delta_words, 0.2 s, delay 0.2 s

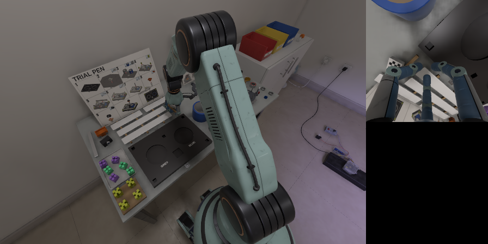R -44 645 559, 0 100 0, -57 0 -82, 22, tips 0 -19 146, 16 9 146, -17 10 146. Base. Camera 711, 0 80 60, 100 0 0

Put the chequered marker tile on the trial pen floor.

R up 7 away 5 tipaway 0 open 27t500486501i513508501m488507501 B500500500
